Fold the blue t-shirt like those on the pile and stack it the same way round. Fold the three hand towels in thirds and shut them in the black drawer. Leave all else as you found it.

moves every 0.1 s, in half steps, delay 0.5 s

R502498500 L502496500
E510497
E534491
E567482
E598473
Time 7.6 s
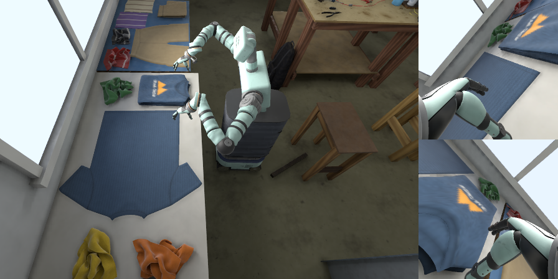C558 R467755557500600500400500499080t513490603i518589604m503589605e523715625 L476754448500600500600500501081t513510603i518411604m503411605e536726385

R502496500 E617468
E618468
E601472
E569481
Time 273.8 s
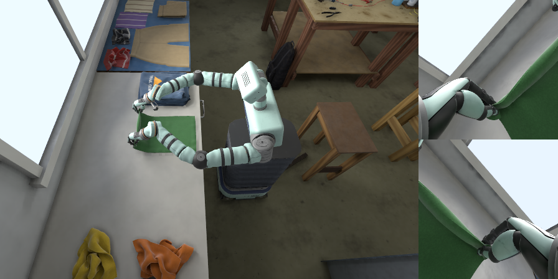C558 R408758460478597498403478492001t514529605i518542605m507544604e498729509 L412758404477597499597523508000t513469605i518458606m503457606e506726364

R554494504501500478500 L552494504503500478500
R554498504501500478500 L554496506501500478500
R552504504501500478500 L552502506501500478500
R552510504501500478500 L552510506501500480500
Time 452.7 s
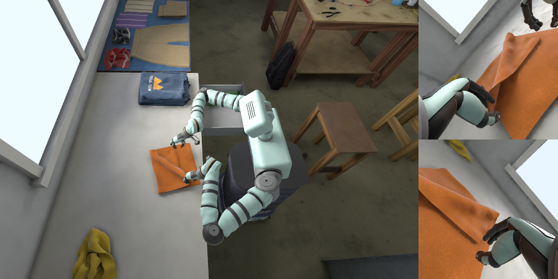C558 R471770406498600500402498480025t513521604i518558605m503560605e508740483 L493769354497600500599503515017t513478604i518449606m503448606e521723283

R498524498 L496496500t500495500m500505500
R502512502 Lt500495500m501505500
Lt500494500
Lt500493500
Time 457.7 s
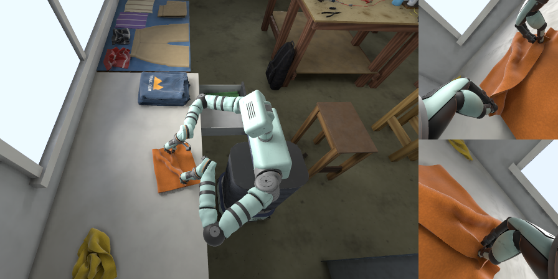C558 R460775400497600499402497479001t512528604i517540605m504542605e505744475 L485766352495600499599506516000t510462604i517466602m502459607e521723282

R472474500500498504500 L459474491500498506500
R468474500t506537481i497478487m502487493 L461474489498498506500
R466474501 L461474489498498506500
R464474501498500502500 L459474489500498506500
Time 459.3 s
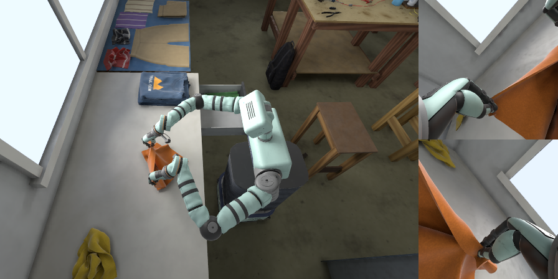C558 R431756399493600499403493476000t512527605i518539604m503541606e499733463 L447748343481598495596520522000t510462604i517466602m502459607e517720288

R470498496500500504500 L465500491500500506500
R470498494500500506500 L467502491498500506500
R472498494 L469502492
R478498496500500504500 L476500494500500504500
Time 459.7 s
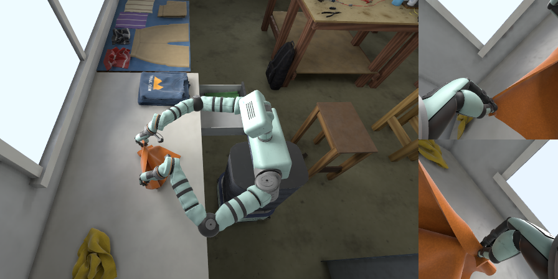C558 R424754398491600498403491476000t512527605i518539604m503541606e498732459 L438746342478597494595523522000t510462604i517465602m502459607e516721290

L490498497
hold
hold
hold
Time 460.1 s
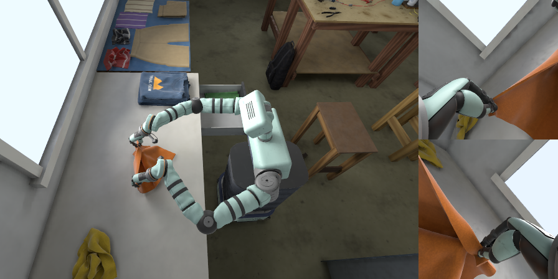C558 R415754396488599498404488476000t512527605i518539604m503541606e496729451 L429747339475597493594526522000t510462604i517465602m502459607e513722294

hold
hold
hold
hold
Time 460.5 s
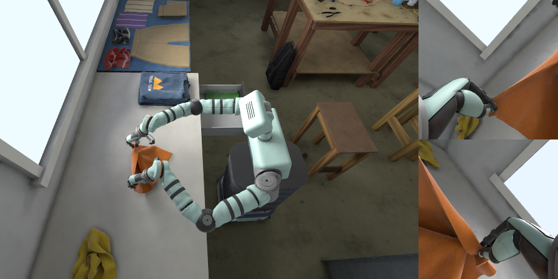C558 R413754396487599497404487476000t512527605i518539604m503541606e496729450 L426747339473596493594527522000t510462604i517466602m502459607e513723295

hold
R504480504498502502500 L498484502500502502500
R504462506498504504500 L492472501
R506452506498504506500 L490468503500504504500
R506450506500504506500 L490466503
R504450506500506506500 L492462503500504504500
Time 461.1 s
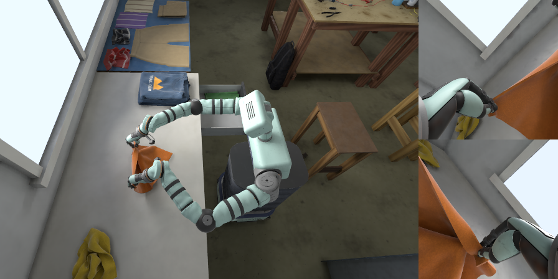C558 R413754396487599497404487476000t512527605i518539604m503541606e496729450 L426747339473596493594527522000t510462604i517466602m502459607e513723295

R504450506498506506500 L494460504500506506500
R506446506498504506500 L492458503
R506442506499504508500 L492454503500504504500
R503440510499506508500 L494450506500506506500
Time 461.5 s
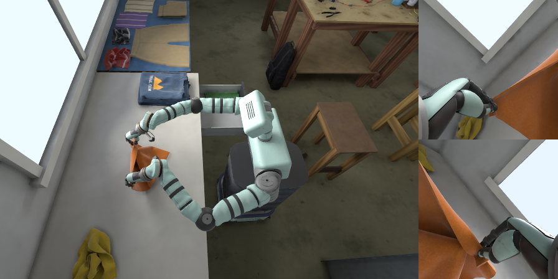C558 R413747397484599496404484479000t512527605i518539604m503541606e496727451 L424742339471596494594529520000t510462604i517466602m502459607e513721296

R503436510498506506500 L493444508500506506500
R505430508498506504500 L495436508500506504500
R507424509500506504500e501454486 L497428508500506504500
R509426509500508504500 L497428508498506504500
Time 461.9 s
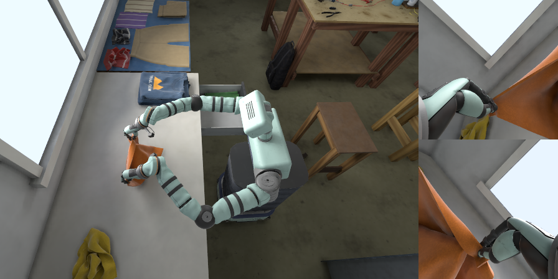C558 R413736398479598496404479483000t512527605i518539604m503541607e496723452 L421734340469595495593532517000t510462604i517466602m502459607e512718297

R511436511500508504500 L499436510498506504500
R513462509 L503458508500506502500
R516488505500504498500 L508486505
R522512504500502496500 L516514503500502498500
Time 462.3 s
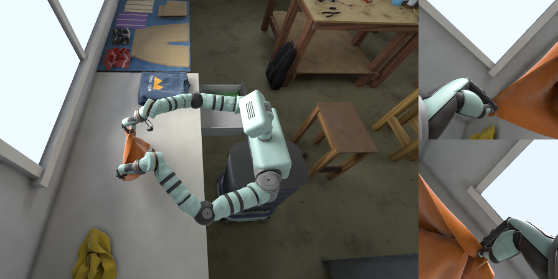C558 R413720400475597496404475488000t512528605i518539604m503541607e496713451 L419719341465594496593535512000t510462604i517466602m502459607e511711301

R530532504500500494500 L526532502e505514480
R536550505500500494500 L536548505500500496500e510520471
R542558503500500494500 L544558505
R544566503501500492500 L546566505500500494500
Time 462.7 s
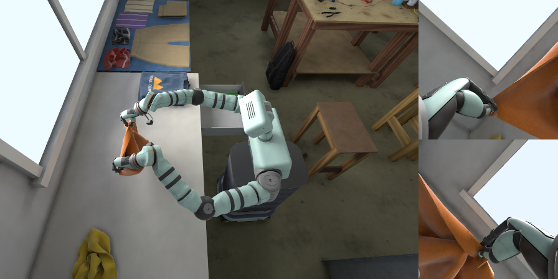C558 R415712401474596497404473492000t512528605i518539604m503541607e497709451 L419710343464593497593536508000t510462604i517466602m502459607e511707303

R546568503501500492500 L546566503500500494500
R546564503501500492500 L544562501500500494500
R544558505501500490500 L544556501500500494500
R542552505501500490500 L542552501500500494500
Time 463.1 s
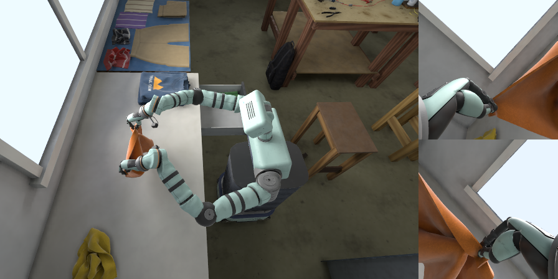C558 R421720402477597498403477492000t512528605i518539604m503541607e497714456 L425720344466594497594534508000t510462604i517466602m502459607e512710298

R540548505501500492500e508522521 L542548501
R540546503501500492500 L542544503500500496500
R542544501501500492500 L542542503500500494500
R542542503501500492500 L542544505
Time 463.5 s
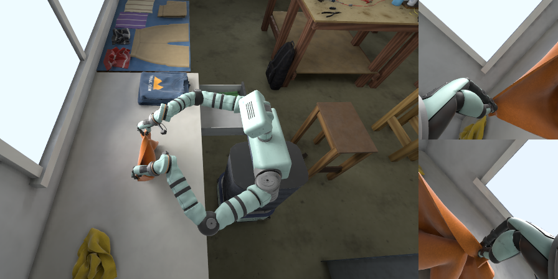C558 R432737403483599498402483492000t512527605i518539604m503541607e498726465 L435735344469595498595531508000t510462603i517466602m502459607e516718289

R540540503501500492500 L542544507500500496500
R540540503501500490500 L540542505500500496500
R542540503501500492500 L540538503500500496500
R540538503501500492500 L540538503500500496500
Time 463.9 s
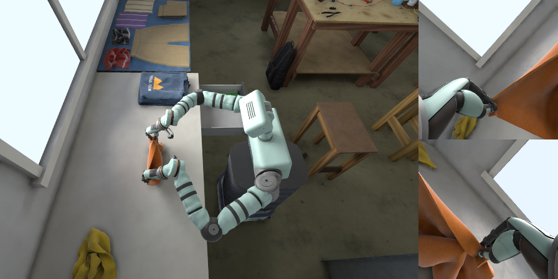C558 R439746403488599498401488492000t512527605i518539604m503541607e500729469 L443745345471596498595529508000t510462603i517466602m502459607e519721286

R538536503501500492500 L538538503500500496500
R536536503501500492500 L536538503500500496500
R534536505501500490500 L534536503500500496500
R532532502501500490500 L534532503500500496500e506512494
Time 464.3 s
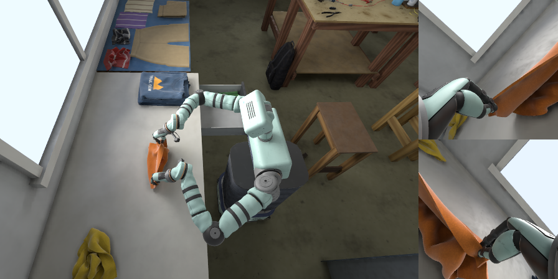C558 R449757404494600499401494492000t512527605i518539604m503541607e502735473 L453756346474597498596526508000t510462603i517466602m502459607e522727282

R532530500501500490500 L534530503500500496500e504508496
R532528502501500492500 L534528503
R528524502501500492500 L530524504500500496500
R518514501 L520512503
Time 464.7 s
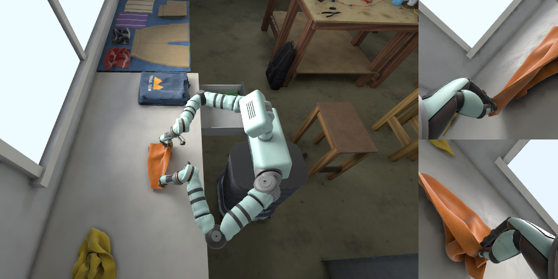C558 R457766405500600499400500492000t512527605i518539604m503541607e504739476 L461765346477597499597523508000t510462603i517466602m502459607e524731280

hold
R502498500500500498500 L502498500
hold
R502498500
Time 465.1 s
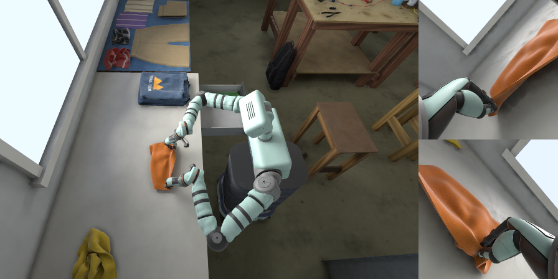C558 R463773405506600500401506492000t512527605i518539604m503541606e505741477 L467772347479598499597521508000t510462603i517466602m502459607e526733279

hold
Rt506538480i497478487m502486491
Rt504528488i498488493m501494495
Rt502507498i500508501m500510499
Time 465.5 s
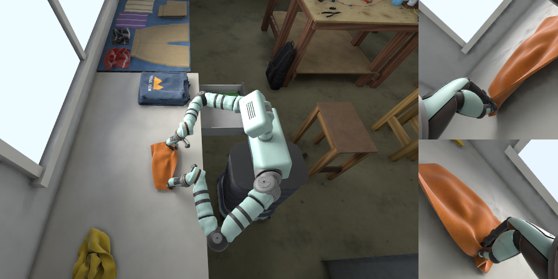C558 R464774405508600500401508492000t512527605i518539604m503541606e505742477 L468773347480598499598520508000t510462603i517466602m502459607e526734279

Rt501490500i500522501m500520499
Rt501486500i500521501m500519500
Rt501485499i499519498m501517499
Rt500494499i499513498m501511499
Rt500499500i499510498m501508499
hold
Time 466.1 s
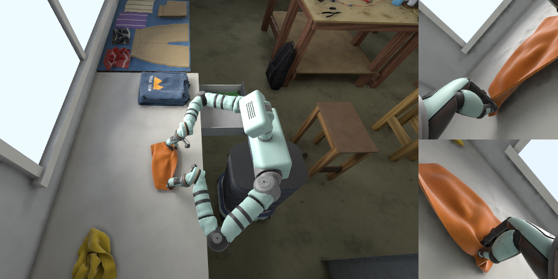C558 R464774405508600500401508492008t512528605i518548606m503550605e505742477 L468773347480598499598520508000t510462603i517466602m502459607e526734279

Ri500502500m500501500
Ri500500501m500498501
Ri500498502m500497501
Ri500497502m500496501
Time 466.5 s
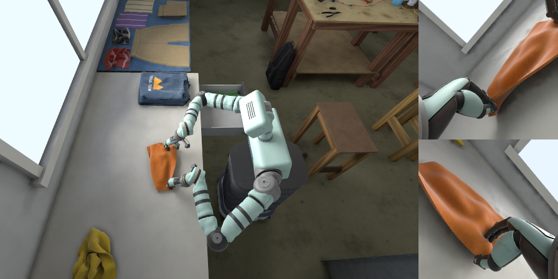C558 R464774405508600500401508492038t513515604i517566604m504566604e505742477 L468773347480598499598520508000t510462603i517466602m502459607e526734279

Ri500497501m500496501
Ri500496501
Ri501497500m500497500
Ri501497500
hold
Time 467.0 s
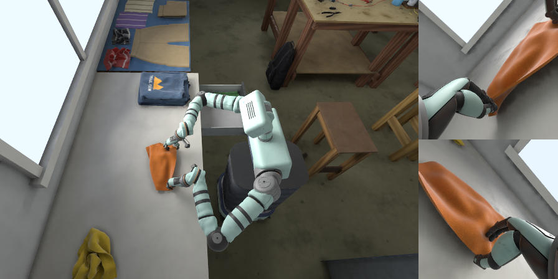C558 R464774405508600500401508492039t513516605i517568605m504567605e505742477 L468773347480598499598520508000t510462603i517466602m502459607e526734279

R502490500i500498500m499499500
R504476502
R504468502
R502466502m500501500
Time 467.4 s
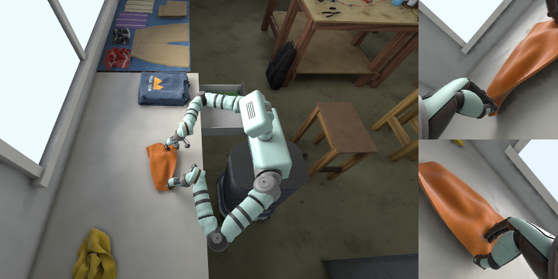C558 R464774405508600500401508492035t513516605i518564606m504563606e505742477 L468773347480598499598520508000t510462603i517466602m502459607e526734279

R504466502500496506500i500501500
R508470505499492514500
R512474507497490520500
R517476509496488522500
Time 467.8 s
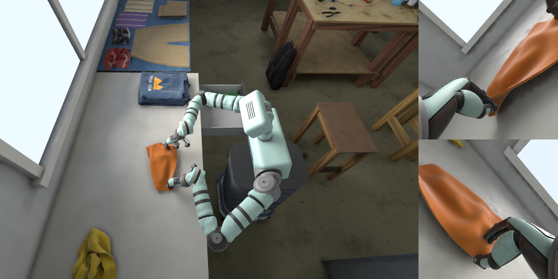C558 R464771405508600500401508492034t513516605i518562606m503562605e505740478 L468773347480598499598520508000t510462603i517466602m502459607e526734279

R521478510496488522500
R525482510498488522500
R527486512498488520500
R527492512497488518500
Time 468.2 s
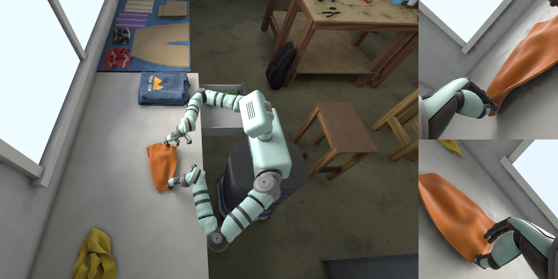C558 R465764406498600499401498487034t513516605i518563606m503563606e506737481 L468773347480598499598520508000t510462603i517466602m502459607e526734279

R519494507497492512500
R510496503500498506500
R504498500
hold
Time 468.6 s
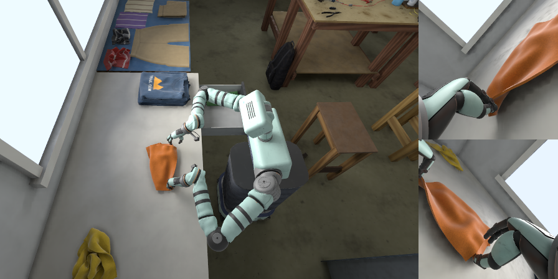C558 R469761408484599496404483479034t513516605i518563606m503563606e509738485 L468773347480598499598520508000t510462603i517466602m502459607e526734279

hold
hold
R506502496497502508500t500501500i500499500m500499500
R511510493497506516500
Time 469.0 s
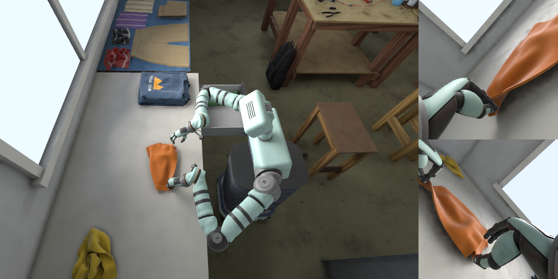C558 R472760409476597494406476475034t513516605i518563606m503563606e512740490 L468773347480598499598520508000t510462603i517466602m502459607e526734279

R513514493497508520500
R515516491496510522500
R515516491496510524500
R515518491496510524500
R515518491496510524500
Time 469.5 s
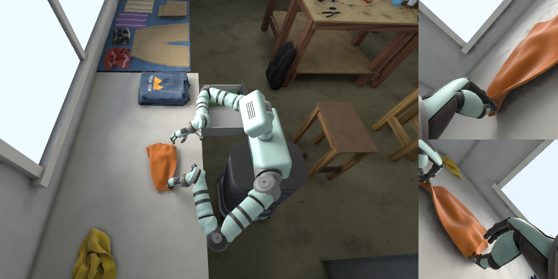C558 R472761409473596493407472477034t513516605i518562606m503562606e512741490 L468773347480598499598520508000t510462603i517466602m502459607e526734279

R515518491496510524500
R515516491496510522500
R513512493497508518500
R508504495497504512500
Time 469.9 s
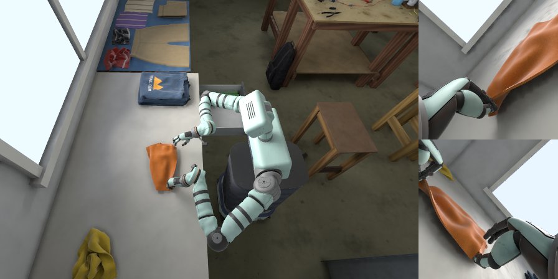C558 R474765407456590493412456484033t513517605i518562606m503562605e514750487 L468773347480598499598520508000t510462603i517466602m502459607e526734279

R504500498
hold
hold
hold
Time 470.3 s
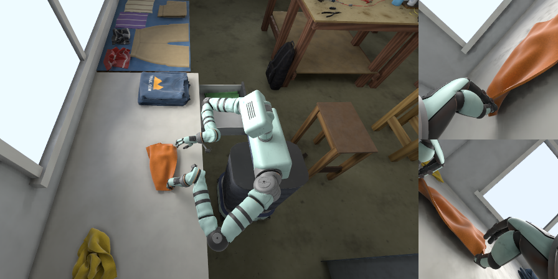C558 R476769405440580495420440493033t513517605i518562606m503562605e517761482 L468773347480598499598520508000t510462603i517466602m502459607e526734279

hold
hold
R500496500
hold
R500498500
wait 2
R498500500t500498500i500503500m500502500
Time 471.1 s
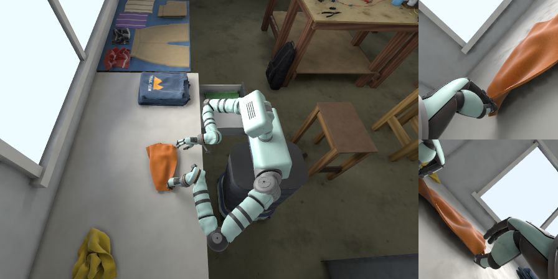C558 R477769405439579495421439493033t513517605i518562606m503562605e517762482 L468773347480598499598520508000t510462603i517466602m502459607e526734279

R494504498502500502500t500492500i500508500m500508500
R492504497502500504500t500492500i500508500m500508500
R490506497500500504500
R488506497500500504500e494488500
R488504497500500506500e492488499
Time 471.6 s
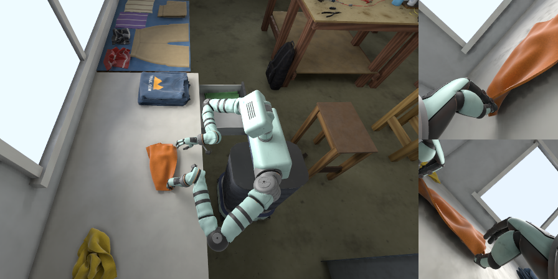C558 R476769404439579495421439493033t513517605i518562606m503562605e517762482 L468773347480598499598520508000t510462603i517466602m502459607e526734279

R488506497e494490500
R486506499500500504500
R484506501500500504500
R484506501
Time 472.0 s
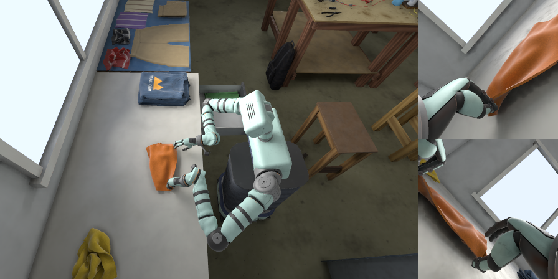C558 R474771404437578495423437493048t513509605i518570606m503570606e517761482 L468773347480598499598520508000t510462603i517466602m502459607e526734279

R484502499
R484498499
R480498498
R480496498
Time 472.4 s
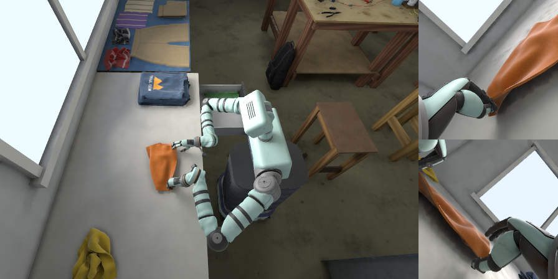C558 R470773403435575495425434493049t513509605i518570606m503570606e516760482 L468773347480598499598520508000t510462603i517466602m502459607e526734279

R486496499
R492496499e492490497
R498492500e492490497
R500486500e494492498
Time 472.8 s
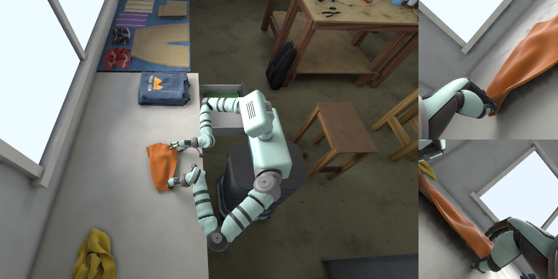C558 R466774403434575495425434493049t513509605i518570606m503570606e515758482 L468773347480598499598520508000t510462603i517466602m502459607e526734279

R502482500e496494498
R502480500e496492500
R502486500
hold
